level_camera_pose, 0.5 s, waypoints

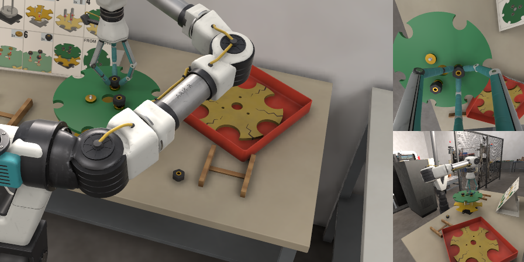R -166 941 1194, 0 100 0, 80 0 59, 26, tips 0 -19 197, 17 10 198, -16 10 198. Base. Camera 1140, 5 68 73, 100 -7 0
R459735549500600500580500559026t500500500i500500500m500500500 B500500500

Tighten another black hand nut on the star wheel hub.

R459735549499600500581501441011t500514495i478488491m520488492
